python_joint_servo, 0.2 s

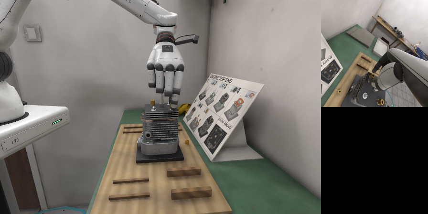R joints -25 27 92 -63 89 92, 627 120 1008, -1 0 -100, 20 -98 0, 10, tips 22 44 177, 22 89 178, 9 63 103, -14 57 91, -30 54 83. Torso joints 549. Base. Camera 686 -410 1144, -18 94 -28, 98 18 -1
arm.servo_j([-0.439, 0.476, 1.601, -1.103, 1.557, 1.597])
arm.gripper.move(0.010)
arm.move_thumb(0.022, 0.044, 0.177)
arm.move_index(0.022, 0.089, 0.178)
arm.move_middle(0.009, 0.063, 0.103)
arm.move_ring(-0.014, 0.057, 0.091)
arm.move_little(-0.030, 0.054, 0.083)
torso.move(0.549)
base.move(0.000, 0.000, 0.000)

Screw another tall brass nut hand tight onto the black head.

arm.servo_j([-0.442, 0.391, 1.727, -1.100, 1.353, 1.549])
arm.move_thumb(0.022, 0.045, 0.177)
arm.move_middle(0.008, 0.062, 0.106)
arm.move_ring(-0.014, 0.057, 0.093)
arm.move_little(-0.030, 0.055, 0.085)
